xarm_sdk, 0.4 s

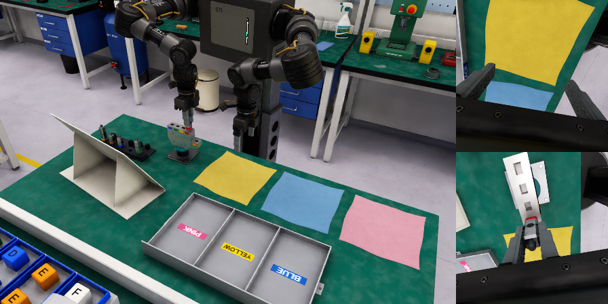R 386 -18 188, 0 0 -100, -98 -17 0, 21. L 351 237 182, 0 0 -100, -98 -18 0, 110. Base. Camera 1250 853 924, -64 -49 -59, -62 79 1
right.set_servo_cartesian([386.5, -18.3, 188.4, 179.9, 0.2, -79.9])
right.set_gripper_position(161)
left.set_servo_cartesian([350.9, 236.6, 182.4, 179.9, -0.3, -79.9])
left.set_gripper_position(850)
base.move(0.0, 0.0, 0.0)

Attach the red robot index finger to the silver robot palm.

right.set_servo_cartesian([386.0, -18.8, 184.9, 180.0, 0.2, -79.9])
right.set_gripper_position(4)
left.set_servo_cartesian([350.8, 236.5, 182.3, 179.9, -0.3, -79.9])
